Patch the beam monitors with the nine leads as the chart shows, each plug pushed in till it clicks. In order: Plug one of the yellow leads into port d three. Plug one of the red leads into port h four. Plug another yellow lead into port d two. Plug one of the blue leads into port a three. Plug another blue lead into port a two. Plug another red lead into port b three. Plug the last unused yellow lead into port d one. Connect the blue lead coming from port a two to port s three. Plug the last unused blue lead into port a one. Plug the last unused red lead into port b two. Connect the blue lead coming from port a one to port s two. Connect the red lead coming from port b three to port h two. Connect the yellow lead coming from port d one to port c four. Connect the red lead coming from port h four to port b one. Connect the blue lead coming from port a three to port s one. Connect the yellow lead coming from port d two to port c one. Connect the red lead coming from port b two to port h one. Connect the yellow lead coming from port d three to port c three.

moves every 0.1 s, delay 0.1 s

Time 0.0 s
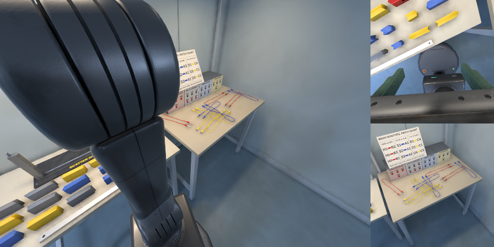C540 R438597353500600500593500536110e483509278 E479540

hold
B500498500
B501491500
B502482500
B503472500
B503464500
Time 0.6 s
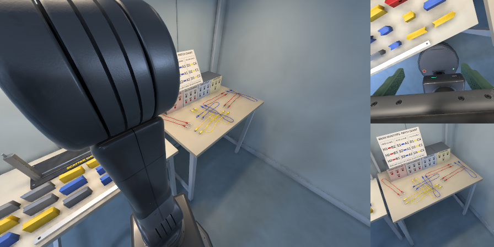C540 R438597353500600500593500536110e483509278 E479540

B504457500
B504451500
B505444500
B506439500
B506436500
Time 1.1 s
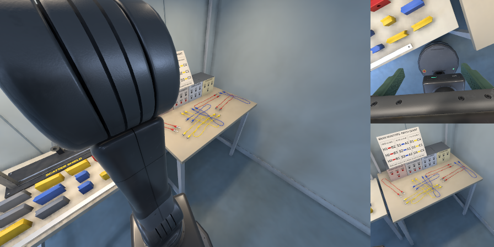C540 R438597353500600500593500536110e483509278 E479540

B506434500
B506432500
B506431500
B506432501
B506435501
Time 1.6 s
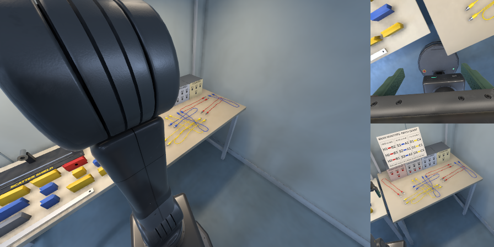C540 R438597353500600500593500536110e482509278 E479540

B506439500
B506443500
B505448500
B504455500
B503463500
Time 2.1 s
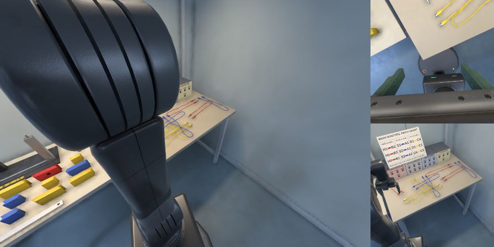C540 R438597353500600500593500536110e482509278 E479540

B503471500
B502479500
B501488500
B500496501
B499498505
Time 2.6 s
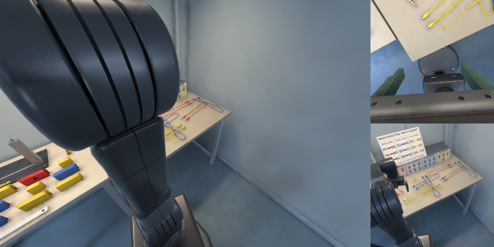C540 R438597353500600500593500536110e482509278 E479540

B497494511
B496490517
B495486523
B494483530
B492480536
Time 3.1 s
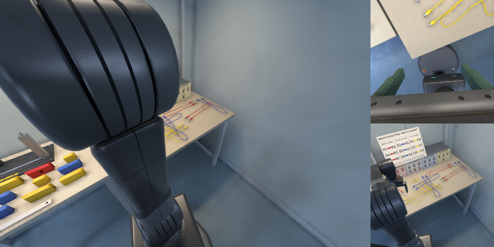C540 R438597353500600500593500536110e483509278 E479540

B491476541
B490473547
B489470552
B489467557
B488465562
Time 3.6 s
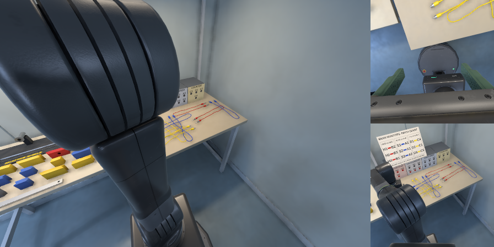C540 R438597353500600500593500536110e483509278 E479540

B487462566
B486460570
B486458573
B485456576
B485454579
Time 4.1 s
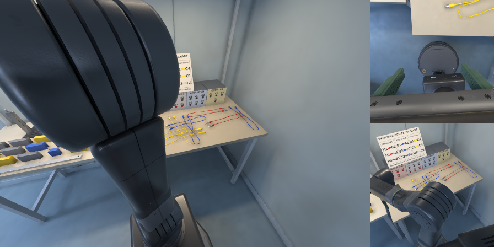C540 R438597353500600500593500536110e483509278 E479540

B485453581
B485453582
B484452584
B484451584
B484451584
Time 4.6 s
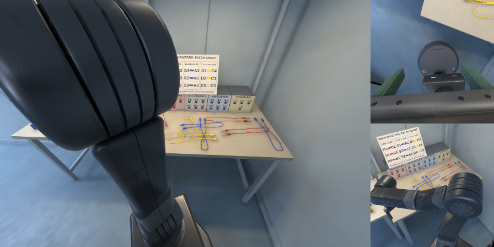C540 R438597353500600500593500536110e483509278 E479540

B485452584
B485452583
B485453582
B485454580
B485456578
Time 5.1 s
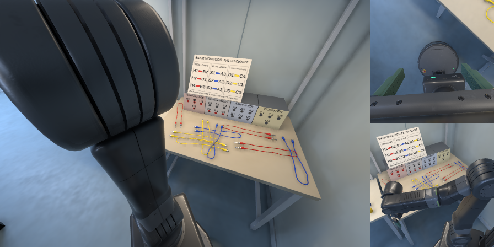C540 R438597353500600500593500536110e482509278 E479540

B485457575
B486459571
B487461567
B487463564
B488466560
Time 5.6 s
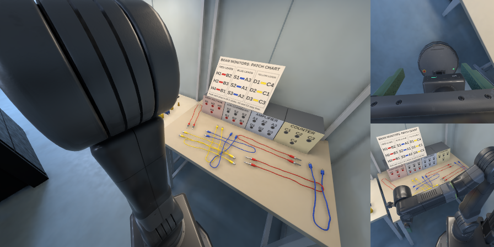C540 R438597353500600500593500536110e482509278 E479540

B489469555
B490472549
B491475544
B492478539
B493481533
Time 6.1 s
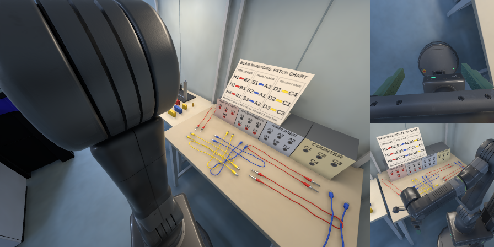C540 R438597353500600500593500536110e482509278 E479540

B494485526
B495488520
B497492514
B498496508
hold
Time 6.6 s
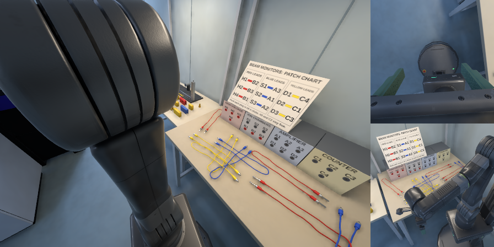C540 R438597353500600500593500536110e482509278 E479540

hold
hold
hold
hold
R500495500e500495500
R500488500e500488500
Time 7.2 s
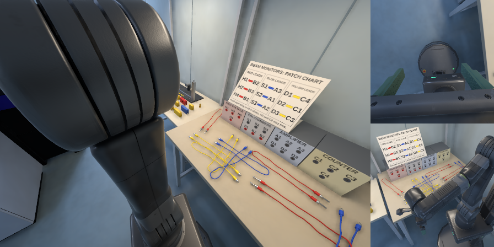C540 R438597353500600500593500536110e483509278 E479540

R500482500e500482500
R500482500e500481500
R501486500e500485500
hold
R500499500
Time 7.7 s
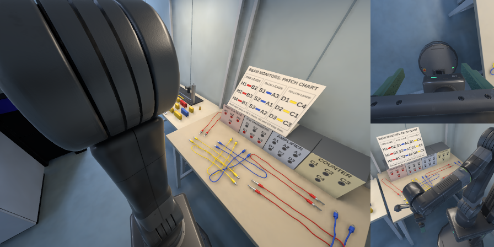C540 R438598353500600500593500536110e482509278 E479540

hold
hold
hold
E490503
E465510
E431520
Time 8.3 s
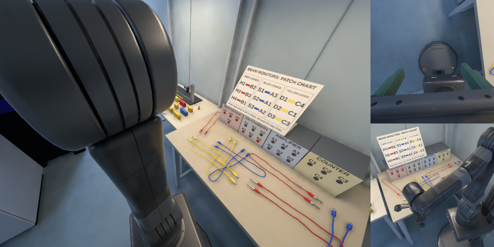C540 R432597350500600500591500541110e480508277 E476540

E403528
E390532
E397529
E423522
hold
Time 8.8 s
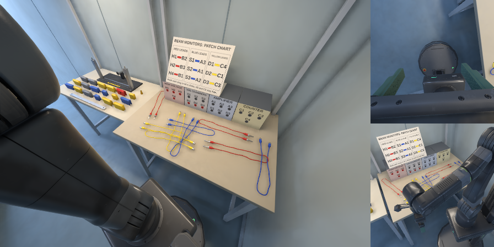C549 R381594303500600500559500581110e459505263 E446549

hold
hold
hold
hold
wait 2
R498501508500500500460
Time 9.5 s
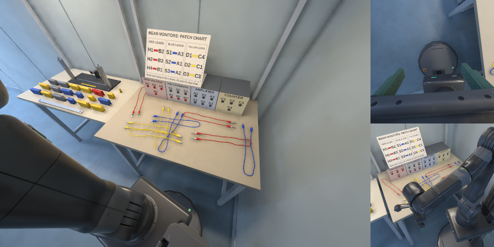C550 R376594295500600500554500584110e457505260 E443550

R496502518500501500460
R495505532501503501460
R497507545501505502500
R503509553502509503500
R509510556504512504460
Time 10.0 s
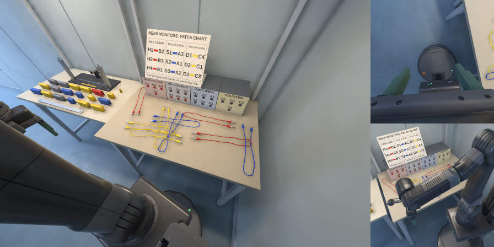C550 R375597314497600501561501580070e447505264 E443550

R516510555505514504460
R522510554506516504500
R527510551506516505500
R531511549506516504500
R535510546506516503500
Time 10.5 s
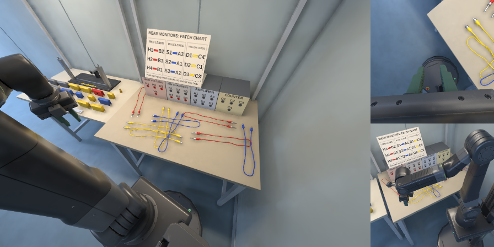C550 R387603343491599511580501559030e443505269 E443550

R538510544507516503500
R541510541507516503500
R544510538507516503500
R547510534507516502500
R549510531507516501500
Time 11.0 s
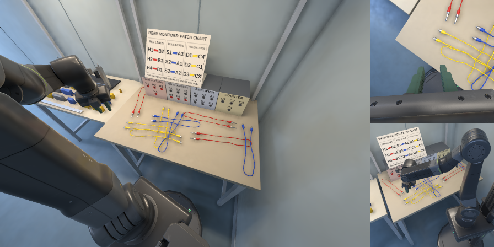C550 R410609365491596525594501533030e443506275 E443550

R551510527507517501500
R554509524507517501500
R555509519507516500500
R556508515507516500500
R558508510507516500500
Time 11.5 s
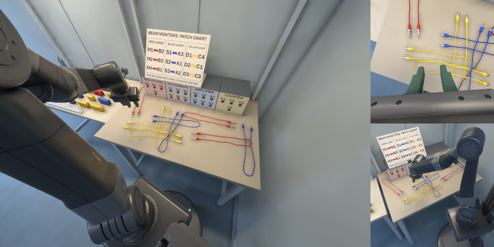C550 R439614377498593538600501503030e446506280 E443550

R559508507507516499500
R559507502507516498500
R559507498507516498500
R556506493506513498500
R552505490505510498500
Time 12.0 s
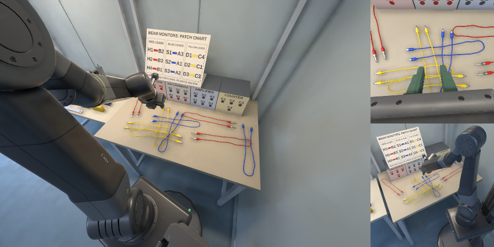C550 R471618378511587547597501476030e451507282 E443550

R544503489503507499500
R534503490502504499500
R523502492501502499500
R514501494
R507499497
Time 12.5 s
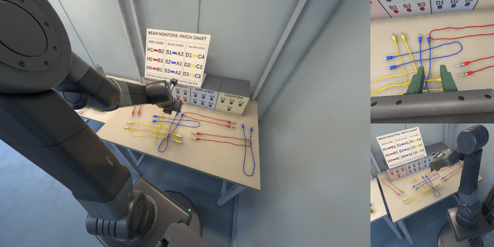C550 R487620374515586549595501469030e454507283 E443550

R502499498
hold
hold
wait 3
R498499499
hold
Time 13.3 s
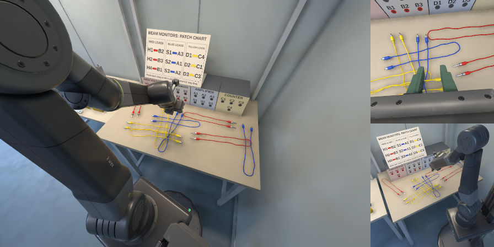C550 R488620374516586549595500469030e454507282 E443550

hold
hold
R499506499500503500500
R499512498499507500500
R498515498499513500500
R498517497499519501500
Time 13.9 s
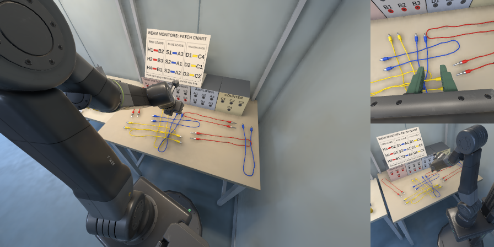C550 R488623373519586547592500462030e454508287 E443550

R498518496498524501500
R498518496498527502500
R497518496498528502500
R497518496498528502500
R496519496499529502500
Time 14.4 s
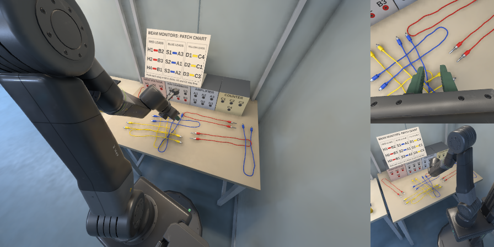C550 R487633372536589530565500424030e452512300 E443550

R496519495499529502500
R496518495499528503500
R495518495499528503500
R495518495500528503500
R496518495500527502500
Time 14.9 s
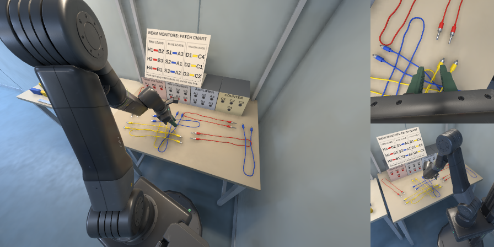C550 R485644370541591506516500401030e449518314 E443550

R498518495500526502500
R499517496500524503500
R501515496500520503500
R503513496500516502500
R503511496501511501500
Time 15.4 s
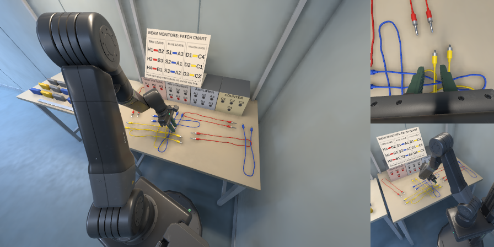C550 R484654367536593489472499404030e450525324 E443550

R502509497501506500500
R501506498
R501502499
hold
hold
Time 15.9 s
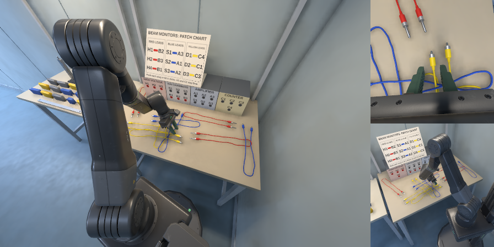C550 R485657367535593487464500407030e451526326 E443550

R503504498500499501496
R506509497501498503500
R507513496502497504500
R507515496502497504500
R506515497501498503500
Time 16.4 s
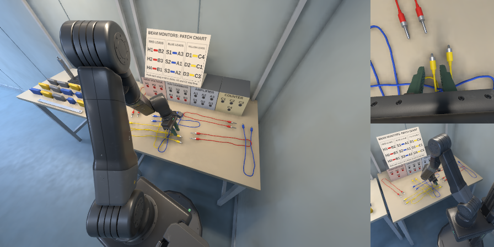C550 R488662366531595489467500406026e454528328 E443550

R504513497
R502509498
R502506498500500500474
hold
R500501499
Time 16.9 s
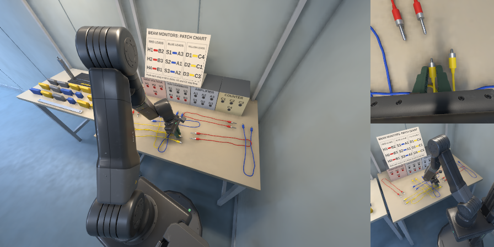C550 R490667365529595490468500405013e456531331 E443550

hold
R499499499
R498493500
R498484503500499500500
R502471509500494500500
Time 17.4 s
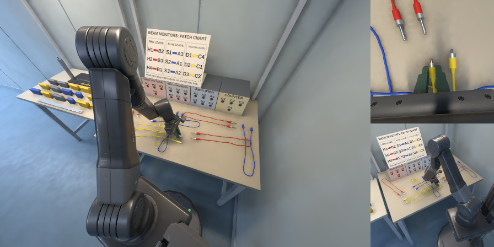C550 R489665365529595490468500405012e455529329 E443550

R510464516500489499500
R519469521500482498500
R526479523500475498500
R530487524500472498500
R532490525500472498500
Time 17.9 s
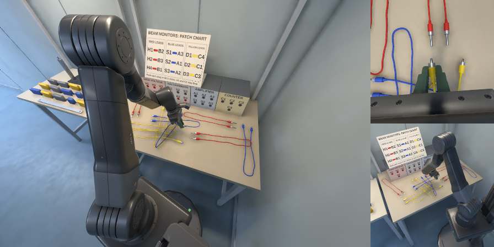C550 R499651376532595500500500400013e459524322 E443550

R532494525501472498500
R532496526501472498500
R531499526501472497500
R531501525502471498500
R530504524502471498500
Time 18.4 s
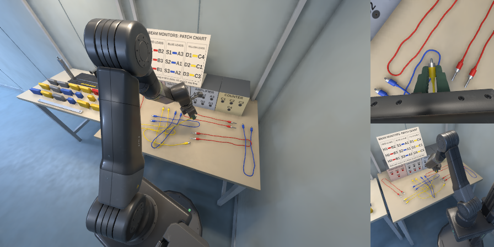C550 R516649390531593518551500414013e469528325 E443550

R530506524502472498500
R529509524502472498500
R528512524502472499500
R527514525501474499500
R525514527501478499500
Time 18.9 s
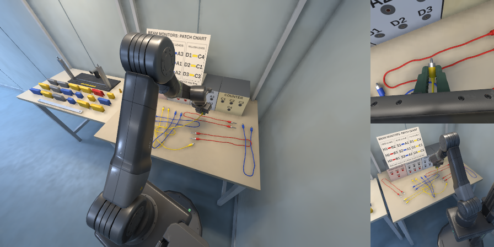C550 R533654404519592535588501452013e482537332 E443550

R521512527501486499500
R517509524501494499500
R511504519
R506501513
hold
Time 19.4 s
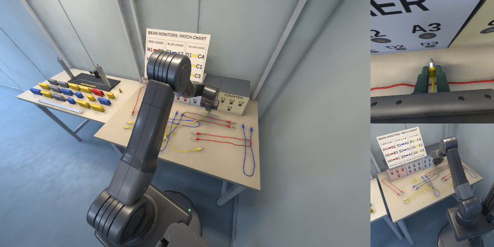C550 R542660417513591539595500468013e489548338 E443550

R499499501
hold
hold
hold
hold
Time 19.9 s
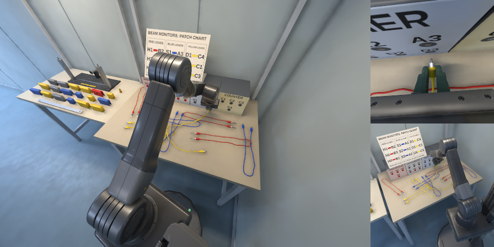C550 R542660418513591539595500468013e489548339 E443550

hold
hold
R500499500
R501498503500499500500
R501498504
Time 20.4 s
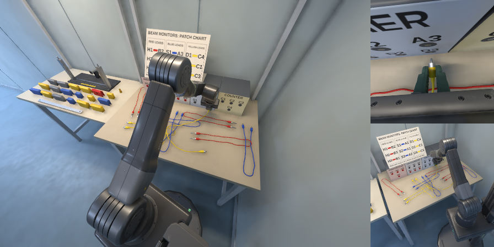C550 R543659418513591539595500468013e489548339 E443550

R501499505
R501499505501500500500
R501499505
R501499504
R502500505
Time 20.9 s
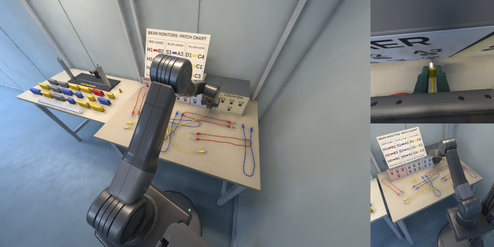C550 R543659421513591539595500469013e490550340 E443550

R502499506
R502500507
R503500508
R503500510
hold
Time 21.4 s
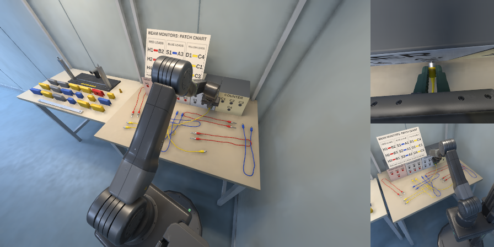C550 R544659424512591539595501469013e490552342 E443550

R502500506
hold
hold
hold
hold
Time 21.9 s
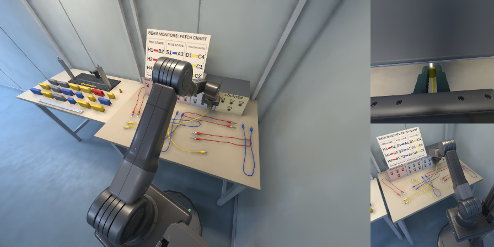C550 R544659424512592538595501469013e490552342 E443550

hold
hold
hold
hold
hold
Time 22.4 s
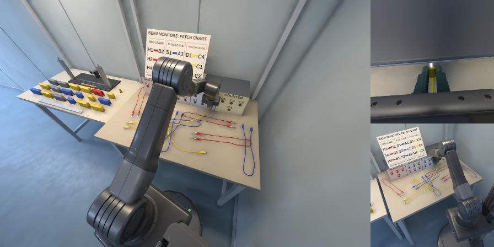C550 R544659424512592538595501469013e490552342 E443550

hold
hold
R501499503
R500499500501500499517
hold
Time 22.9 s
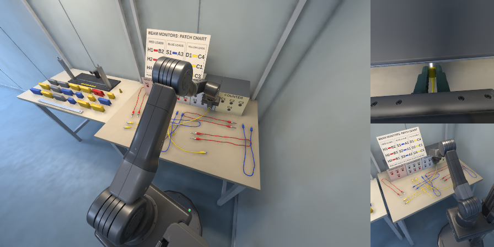C550 R544659424512592538595501469013e490552342 E443550

hold
hold
hold
hold
R498497498
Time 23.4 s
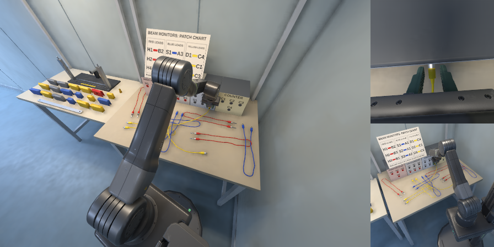C550 R544659423512591539595500469030e490551341 E443550

R497492495
R495483491
R489470488500497500500
R481460487500492500500
R471461491500484500500
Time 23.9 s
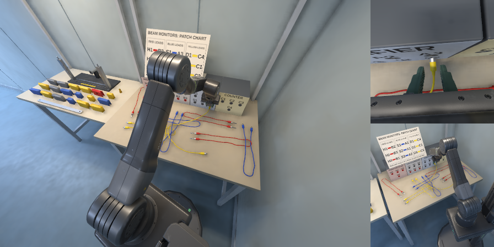C550 R541649419511591539596500472030e486541334 E443550

R465469496500477500500
R464478501500472500500
R465485502499470501500
R465489502499470501500
R464490503500469500500
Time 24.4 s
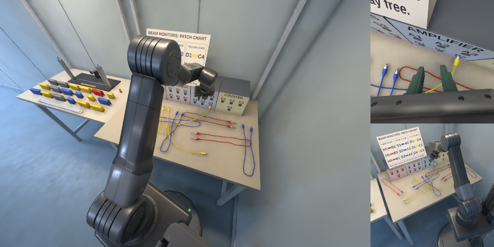C550 R523636418492591540598500519030e481534329 E443550

R463492502500469500500
R463494501500470501500
R464496501500470501500
R464496501500470500500
R464496501500470500500
